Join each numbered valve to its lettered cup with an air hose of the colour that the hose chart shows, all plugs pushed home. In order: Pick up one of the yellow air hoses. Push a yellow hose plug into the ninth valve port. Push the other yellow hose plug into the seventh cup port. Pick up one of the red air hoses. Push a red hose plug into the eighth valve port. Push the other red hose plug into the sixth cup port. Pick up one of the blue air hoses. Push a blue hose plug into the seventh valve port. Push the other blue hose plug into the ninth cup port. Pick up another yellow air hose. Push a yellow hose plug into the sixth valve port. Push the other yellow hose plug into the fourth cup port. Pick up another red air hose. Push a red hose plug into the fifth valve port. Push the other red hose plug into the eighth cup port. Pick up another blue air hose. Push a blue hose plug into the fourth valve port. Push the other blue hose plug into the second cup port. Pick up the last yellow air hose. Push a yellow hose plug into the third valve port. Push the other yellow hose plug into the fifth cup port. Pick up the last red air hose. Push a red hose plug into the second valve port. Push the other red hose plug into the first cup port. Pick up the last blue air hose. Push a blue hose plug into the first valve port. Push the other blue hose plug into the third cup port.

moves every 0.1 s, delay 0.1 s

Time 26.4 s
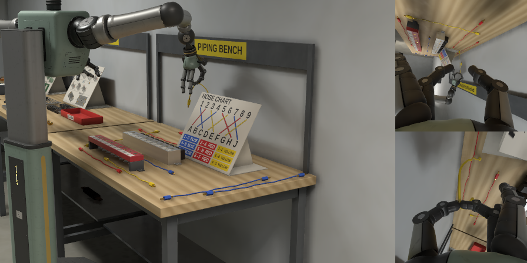C512 R501576888522594525435533431000t500489629i523578645m500505631r477577645e473498799 L366576969567561459552500585028t500524645i523399630m500478647r477399630e247516969

R500498498500499499500
hold
hold
hold
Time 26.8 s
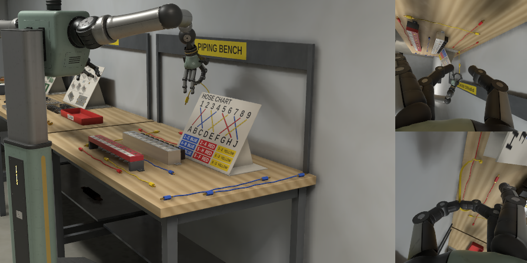C512 R502575887523594526437534430000t500489629i523578645m500505631r477577645e473500796 L366576970567561459552500585028t500524645i523399630m500478647r477399630e247516969

hold
hold
R498500500
hold
